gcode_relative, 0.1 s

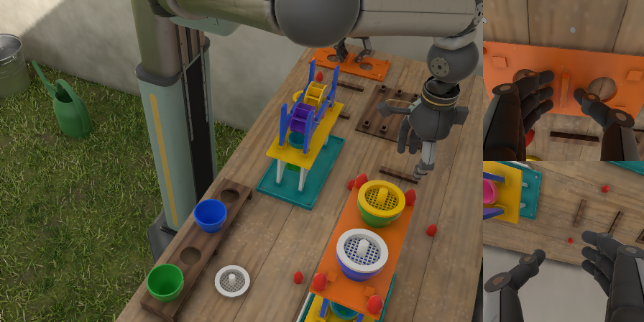R 546 -165 263, 0 0 -100, -34 94 0, 49, tips 0 -34 145, 23 33 147, 0 33 147, -23 33 147. L 258 465 30, -6 0 -100, 100 2 -6, 26, tips 0 23 144, 23 -21 147, 0 -21 146, -23 -21 147. Base. Camera 530 -895 943, -31 62 -72, 90 44 -1

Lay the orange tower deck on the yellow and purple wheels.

T1 G91 G1 X0.0 Y0.0 Z0.0 A0.0 B0.0 C0.0 S49.6
T2 G91 G1 X0.3 Y-0.2 Z-0.2 A0.0 B0.0 C0.0 S7.1
T2 M100 (thumb) 0.0 2.2 1.5
